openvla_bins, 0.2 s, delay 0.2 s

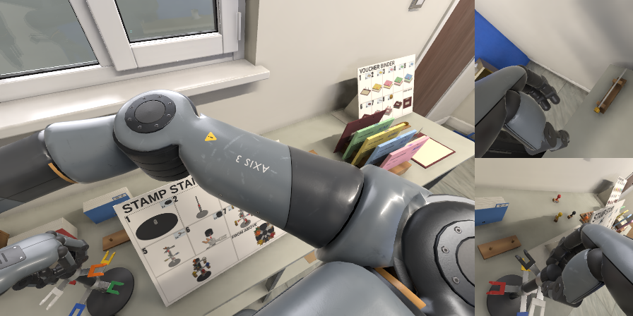R -331 210 375, 0 70 71, 57 -59 57, 21, tips 16 28 123, 25 66 124, 6 65 124, -14 42 57. L -549 261 245, 0 70 72, -8 -71 70, 42, tips 16 -18 123, 26 -76 124, 6 -76 124, -13 -40 67. Base. Camera 620, 0 -70 -72

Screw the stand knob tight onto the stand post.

128 128 128 128 128 128 61 127 118 130 128 134 129 128 134 130 128 128 128 128 128 128 128 128 128 111 128 128 128 128 128 128 128 128 128 128 128 128 128 128 128
